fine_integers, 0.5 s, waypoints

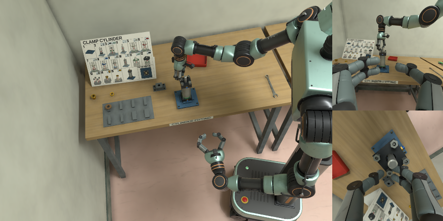R 624 -263 1042, 0 0 -100, 24 97 0, 14, tips 0 -16 145, 12 16 147, -12 15 147. L 422 95 1080, 37 -92 11, -93 -37 0, 29, tips 0 24 129, 12 -23 131, -12 -23 131. Base. Camera 371 761 2317, 19 -52 -84, -97 -21 -9
62433,-26281,104170,3875,31174,20,1428,0,-1622,14546,1151,1552,14676,-1151,1480,14656,42208,9471,108026,13889,-9405,15432,2927,0,2353,12919,1151,-2298,13064,-1151,-2270,13051,0,0,0

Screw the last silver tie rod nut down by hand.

62367,-26245,104157,3876,31184,16,64,0,-856,14548,1151,681,14692,-1151,760,14671,42202,9480,108029,13887,-9413,15438,2898,0,2364,12917,1152,-2243,13082,-1152,-2258,13010,13,3,-1
